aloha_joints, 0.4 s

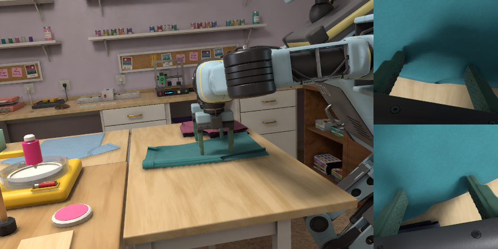R joints 118 26 -93 100 84 -86 -24, 501 -83 793, 1 -1 -100, 99 16 1, 80. L joints 122 24 -98 104 87 -82 0, 475 67 791, 0 0 -100, -99 -17 0, 80. Torso joints 322. Base. Camera 457 997 1099, 11 -97 -23, -99 -9 -9
[2.121, 0.424, -1.711, 1.820, 1.514, -1.430, -0.003, 0.72, 2.057, 0.447, -1.623, 1.748, 1.470, -1.502, -0.423, 0.72, 0.322, 0.000, 0.000, 0.000]

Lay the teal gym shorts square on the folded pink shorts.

[2.110, 0.422, -1.717, 1.816, 1.502, -1.422, -0.003, 0.72, 2.047, 0.446, -1.628, 1.745, 1.460, -1.494, -0.424, 0.72, 0.322, 0.000, 0.000, 0.000]
